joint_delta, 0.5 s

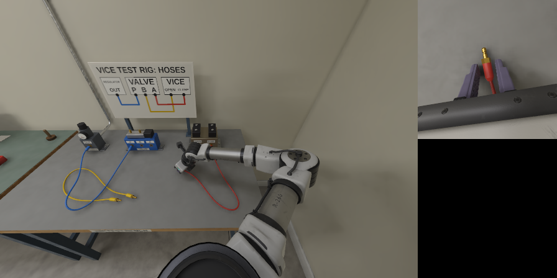R joints 49 93 -106 117 -105 46 -160, 731 148 15, 30 40 -87, 80 -60 0, 28. Torso joints 641. Base. Head 0 40. Camera 255 0 622, 76 0 -64, 0 -100 0

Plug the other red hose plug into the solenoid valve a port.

R496512515502518508500472
